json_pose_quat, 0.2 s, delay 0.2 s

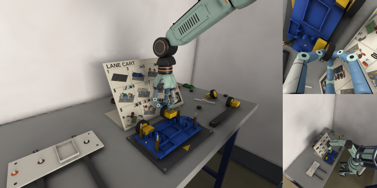R 455 -115 82, -6 2 -100, 92 -38 -6, 16, tips 0 -21 146, 10 8 145, -11 8 145. Base. Camera 282 426 360, 44 -82 -37, -88 -47 0
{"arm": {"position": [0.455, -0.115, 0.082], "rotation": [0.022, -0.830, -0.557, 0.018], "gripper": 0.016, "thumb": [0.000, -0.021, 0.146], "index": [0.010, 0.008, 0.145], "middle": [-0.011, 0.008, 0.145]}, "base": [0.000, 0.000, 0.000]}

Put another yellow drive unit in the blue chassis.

{"arm": {"position": [0.452, -0.114, 0.075], "rotation": [0.016, -0.827, -0.561, 0.020], "gripper": 0.000, "thumb": [0.000, -0.008, 0.140], "index": [0.009, 0.000, 0.142], "middle": [-0.010, 0.000, 0.143]}}
